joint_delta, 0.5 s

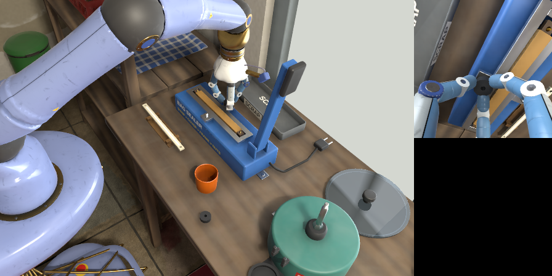R joints 28 51 44 82 -36 62 -153, 600 -3 891, -1 2 -100, -100 7 1, 20, tips 0 -18 145, 17 8 145, -15 9 145. Torso joints 518. Base. Camera 112 -605 1562, 39 56 -73, 82 -57 0

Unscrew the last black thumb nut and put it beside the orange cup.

R518509534500472515343485t500507496i489493494m510496496 B500500500
